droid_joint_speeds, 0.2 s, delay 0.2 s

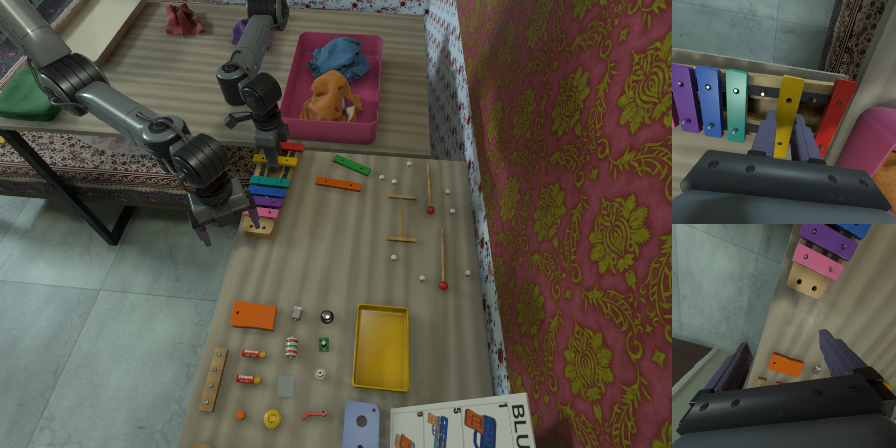R joints 28 -15 -26 66 0 -97 29, 533 32 945, 0 0 -100, 0 100 0, 94. L joints -12 14 -32 110 66 -96 26, 300 196 859, 0 0 -100, -85 53 0, 24. Torso joints 568. Base. Camera 1015 58 1618, -50 22 -84, 41 91 0

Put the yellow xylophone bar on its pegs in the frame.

[0.00, 0.00, 0.00, 0.00, 0.00, 0.00, 0.00, 0.00, -0.03, -0.09, 0.08, -0.06, -0.01, 0.07, -0.09, 1.00, 0.000, 0.000, 0.000, 0.00]
